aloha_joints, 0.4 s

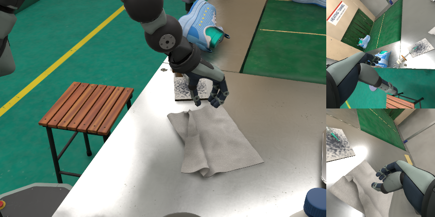R joints 139 -4 -42 117 -37 8 -7, 485 -360 73, -3 0 -100, 99 -14 -3, 19, tips 12 24 105, 18 55 106, 3 55 105, -11 56 102. L joints 159 -5 60 105 51 -23 20, 434 -49 235, 0 0 -100, -100 0 0, 81, tips 13 10 103, 18 -89 104, 3 -89 105, -11 -90 102. Torso joints 631. Camera 130 -946 543, 32 75 -58, 90 -43 -5
[2.783, -0.084, 1.051, 1.835, 0.885, -0.408, 0.341, 1.00, 0.013, 0.010, 0.103, 0.018, -0.089, 0.104, 0.003, -0.089, 0.105, -0.011, -0.090, 0.102, 2.422, -0.077, -0.725, 2.046, -0.641, 0.135, -0.116, 0.23, 0.012, 0.024, 0.105, 0.018, 0.055, 0.106, 0.003, 0.055, 0.105, -0.011, 0.056, 0.102, 0.631]

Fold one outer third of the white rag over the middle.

[2.783, -0.083, 1.051, 1.836, 0.885, -0.407, 0.341, 1.00, 0.013, 0.010, 0.103, 0.018, -0.089, 0.104, 0.003, -0.089, 0.105, -0.011, -0.090, 0.102, 2.444, -0.013, -0.779, 2.088, -0.679, 0.165, -0.223, 0.23, 0.012, 0.023, 0.104, 0.018, 0.055, 0.106, 0.003, 0.056, 0.106, -0.010, 0.055, 0.102, 0.631]
